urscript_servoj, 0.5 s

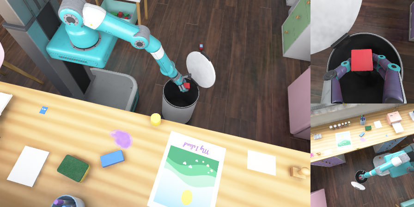R joints -11 110 46 2 -10 93, 580 105 407, 54 11 -83, 20 -98 0, 34, tips 0 -25 122, 10 24 123, -10 24 123. Torso joints 439. Camera 567 -617 1516, -12 44 -89, 97 25 0
servoj([-0.1983, 1.9141, 0.8018, 0.0360, -0.1832, 1.6277])
rq_move(173)
set_thumb([0.000, -0.025, 0.122])
set_index([0.010, 0.024, 0.123])
set_middle([-0.010, 0.024, 0.123])
set_torso([0.439])

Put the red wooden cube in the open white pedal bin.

servoj([-0.1988, 1.8940, 0.8356, 0.0421, -0.1999, 1.6309])
rq_move(208)
set_thumb([0.000, -0.004, 0.115])
set_index([0.010, 0.007, 0.118])
set_middle([-0.010, 0.007, 0.118])
set_torso([0.389])
